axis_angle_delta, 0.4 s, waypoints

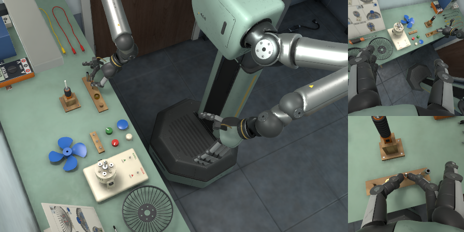R 537 -220 863, 64 -20 -74, -25 -97 5, 5, tips 0 -13 144, 23 87 141, 0 10 146, -23 86 142. L 431 359 1201, 47 -49 -73, -57 -80 18, 126, tips 0 76 145, 23 -74 147, 0 -74 147, -23 -74 147. Base. Camera 908 705 2250, -36 -37 -86, -83 55 11

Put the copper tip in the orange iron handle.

right position: 4.4 1.1 14.5; rotation: -0.13 -0.02 0.99 3.5; gripper: 0.0; thumb: 0.0 0.7 -0.3; index: 0.0 0.0 0.0; middle: 0.0 -1.1 -0.5; ring: 0.0 0.3 -0.2
left position: 0.0 0.0 0.0; rotation: 0.69 -0.72 0.06 0.1
base: 0.0 0.0 0.0
